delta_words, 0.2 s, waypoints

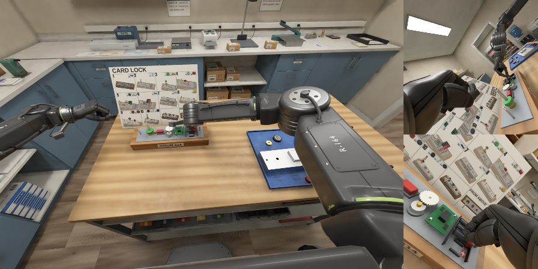R -49 470 463, 0 100 7, -9 -7 99, 0, tips 12 37 104, 20 42 105, 5 42 105, -8 34 50, -18 33 45. L -364 378 435, 59 73 34, -67 68 -30, 0, tips 29 -54 85, 17 -35 54, 4 -34 54, -8 -32 49, -19 -32 46. Base. Head -5 48. Camera 549, 0 75 67, 100 0 0

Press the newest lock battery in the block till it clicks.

R down 3t501507498i499495498m500496499r500501499l500500499 L right 0t500499500i500500500m500500500r500500501l500501500 B500500500
